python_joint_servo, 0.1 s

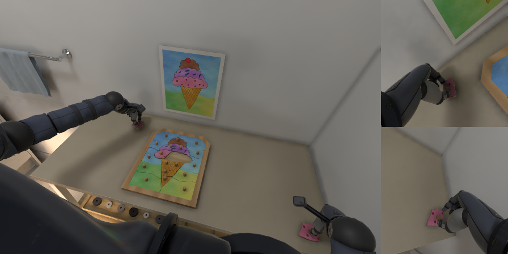R joints -27 34 28 114 26 -65 25, 368 -511 48, 0 -1 -100, 86 -51 1, 11, tips 15 28 125, 15 65 126, 6 43 74, -10 40 66, -21 39 59. L joints 46 31 -54 70 31 -54 37, 671 228 33, 0 0 -100, -100 0 0, 2, tips 15 -34 124, 16 -57 125, 6 -44 69, -10 -41 61, -22 -40 55. Torso joints 757. Base. Camera 62 -170 656, 71 16 -68, 25 -97 4
right.servo_j([-0.463, 0.592, 0.487, 1.992, 0.447, -1.132, 0.440])
right.gripper.move(0.011)
right.move_thumb(0.015, 0.028, 0.125)
right.move_index(0.015, 0.065, 0.126)
right.move_middle(0.006, 0.043, 0.074)
right.move_ring(-0.010, 0.040, 0.066)
right.move_little(-0.021, 0.039, 0.059)
left.servo_j([0.808, 0.533, -0.950, 1.222, 0.549, -0.945, 0.639])
left.gripper.move(0.002)
left.move_thumb(0.015, -0.034, 0.124)
left.move_index(0.016, -0.057, 0.125)
left.move_middle(0.006, -0.044, 0.069)
left.move_ring(-0.010, -0.041, 0.061)
left.move_little(-0.022, -0.040, 0.055)
torso.move(0.757)
base.move(0.000, 0.000, 0.000)

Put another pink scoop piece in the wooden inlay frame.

left.servo_j([0.808, 0.533, -0.950, 1.223, 0.549, -0.946, 0.639])
left.gripper.move(0.000)
left.move_thumb(0.015, -0.038, 0.123)
left.move_index(0.016, -0.053, 0.124)
left.move_ring(-0.010, -0.041, 0.060)
left.move_little(-0.021, -0.040, 0.056)
